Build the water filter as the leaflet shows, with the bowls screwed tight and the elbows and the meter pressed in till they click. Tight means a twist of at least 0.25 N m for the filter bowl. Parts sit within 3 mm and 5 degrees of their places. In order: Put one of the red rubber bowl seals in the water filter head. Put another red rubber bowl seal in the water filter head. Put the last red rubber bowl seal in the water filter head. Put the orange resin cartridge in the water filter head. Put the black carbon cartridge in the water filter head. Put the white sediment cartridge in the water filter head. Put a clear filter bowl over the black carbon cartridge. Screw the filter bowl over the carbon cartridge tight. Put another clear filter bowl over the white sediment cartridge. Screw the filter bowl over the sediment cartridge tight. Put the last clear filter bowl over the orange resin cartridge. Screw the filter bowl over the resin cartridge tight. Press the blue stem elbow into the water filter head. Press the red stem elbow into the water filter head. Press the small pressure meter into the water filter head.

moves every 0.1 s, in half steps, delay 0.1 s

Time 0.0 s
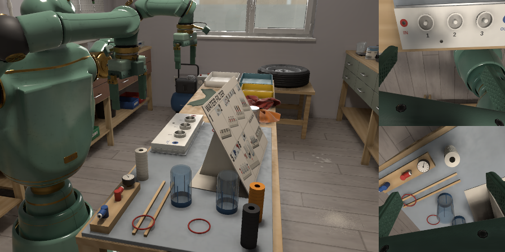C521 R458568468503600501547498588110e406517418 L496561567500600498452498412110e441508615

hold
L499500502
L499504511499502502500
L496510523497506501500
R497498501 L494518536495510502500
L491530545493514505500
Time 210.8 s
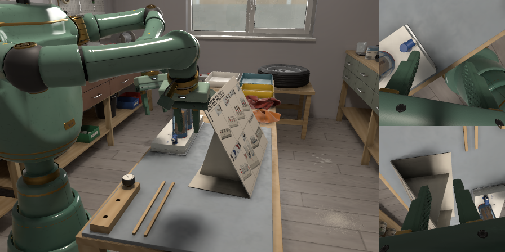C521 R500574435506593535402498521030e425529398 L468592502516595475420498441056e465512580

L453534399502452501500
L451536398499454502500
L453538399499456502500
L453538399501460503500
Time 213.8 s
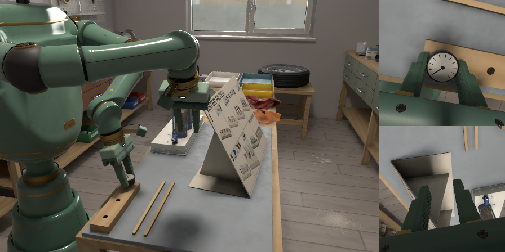C521 R500574435506593535402498521030e425529398 L456624449525596492476498403037e455539519

L498452515
L496450532
L496458564
L499470593
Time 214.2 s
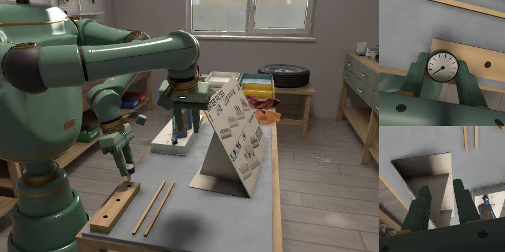C521 R500574435506593535402498521030e425529398 L456614454526596491475498403037e460530526

L499480609
L499488614
L495490616
L493488612
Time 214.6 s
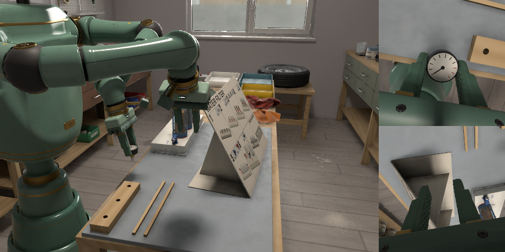C521 R500574435506593535402498521030e425529398 L455610475526596491475497403037e466524540

L497492613502498501500
L504496617
L510496618
L518496617
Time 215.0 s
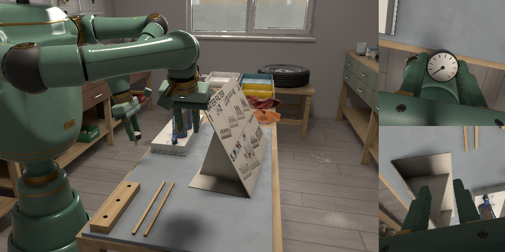C521 R500574435506593535402498521030e425529398 L455608502525596491476497403037e468520569

L526496615
L529496612e456508638
L536496609e440520643
L544496607e425526637
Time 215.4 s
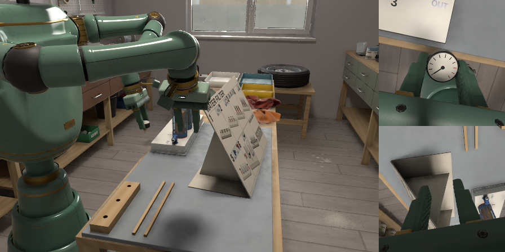C521 R500574435506593535402498521030e425529398 L460607523525596491476497403037e463520591

L549496605e418520615
L552496604
L551496601
L550498601
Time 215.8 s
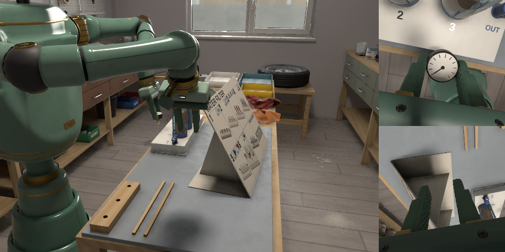C521 R500574435506593535402498521030e425529398 L471607546525596491476497403037e445524617

L545506596
L541516587
L527528558
L513534530
